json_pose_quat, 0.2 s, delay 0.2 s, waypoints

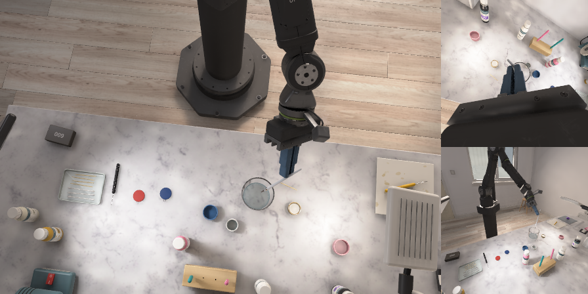R 284 597 204, 50 55 -67, 86 -21 47, 4. Camera 471 629 1007, -13 -19 -97, -79 61 -2
{"arm": {"position": [0.284, 0.597, 0.204], "rotation": [0.030, -0.664, -0.627, -0.407], "gripper": 0.004}}

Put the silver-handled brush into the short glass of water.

{"arm": {"position": [0.298, 0.593, 0.139], "rotation": [0.029, -0.661, -0.628, -0.410], "gripper": 0.000}}
